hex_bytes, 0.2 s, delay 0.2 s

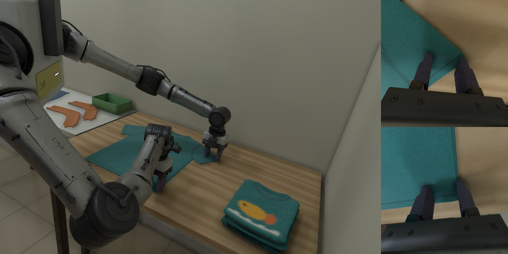R -56 516 692, 0 100 0, 89 0 -46, 40. L 159 514 916, 0 100 0, 88 0 -47, 40. Base. Camera 533, 5 40 92, 99 -12 0

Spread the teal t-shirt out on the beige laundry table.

7F88098108008008009347FC80281480080080093D800800800
